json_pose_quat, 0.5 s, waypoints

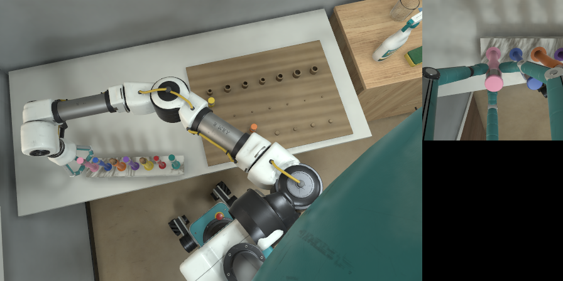R 530 226 146, 0 1 -100, -91 -40 -1, 17, tips 0 -13 199, 14 9 199, -13 7 200. Base. Camera 91 1 1212, 20 -16 -97, -62 -79 0
{"arm": {"position": [0.530, 0.226, 0.146], "rotation": [0.005, -0.838, 0.546, 0.002], "gripper": 0.017, "thumb": [0.000, -0.013, 0.199], "index": [0.014, 0.009, 0.199], "middle": [-0.013, 0.007, 0.200]}, "base": [0.000, 0.000, 0.000]}

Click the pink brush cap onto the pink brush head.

{"arm": {"position": [0.530, 0.226, 0.137], "rotation": [0.004, -0.838, 0.546, 0.002], "gripper": 0.002, "thumb": [-0.001, 0.000, 0.195], "index": [-0.002, 0.001, 0.192], "middle": [0.005, -0.004, 0.192]}}
